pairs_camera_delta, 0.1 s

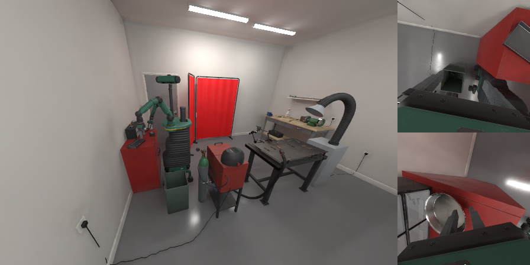R -1015 -93 2231, -28 95 13, 66 9 74, 32. L -676 35 1318, -2 92 39, -23 -38 90, 110. Base. Camera 850, 2 -92 -39

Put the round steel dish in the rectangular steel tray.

R: position x=+0 y=+0 z=+0 rotation rx=+0.0 ry=-0.1 rz=+0.0 | L: position x=+0 y=+0 z=+0 rotation rx=+0.1 ry=+0.0 rz=+0.0
